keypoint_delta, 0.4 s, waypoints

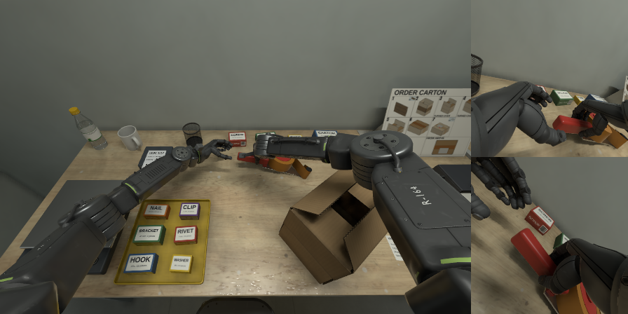R 90 597 506, 3 100 0, -1 0 100, 16, tips 14 25 104, 18 53 106, 4 54 105, -10 53 102, -22 53 92. L -23 547 509, 92 40 -2, -1 -2 -100, 55, tips 13 -6 104, 18 -73 105, 3 -73 105, -11 -74 103, -24 -75 92. Base. Head 0 49. Camera 1539, 0 75 66, 100 0 0

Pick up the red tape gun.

R500499500501500515501500485t499528488i499481492m500492496r500495498l501498500 L551535499501499496500500505t500500500i500500500m500500500l500500500 B500500500 E500500
